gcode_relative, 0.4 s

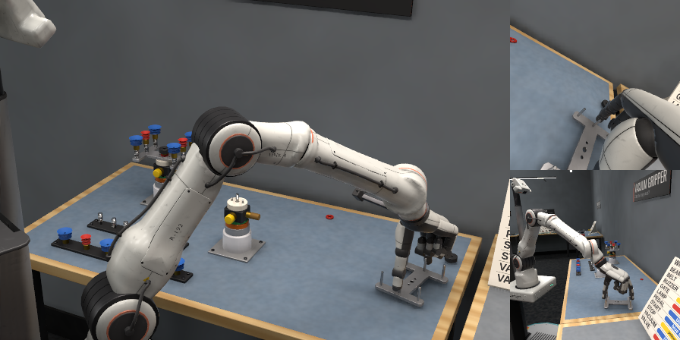R 748 -131 48, 0 0 -100, 99 16 0, 86, tips 22 -7 177, 22 137 178, 9 64 89, -14 60 80, -31 59 73. Camera -455 -955 917, 60 69 -41, 76 -65 1

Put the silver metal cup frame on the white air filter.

G91 G1 X-0.4 Y-0.4 Z11.1 A0.0 B0.0 C0.0 S71.2
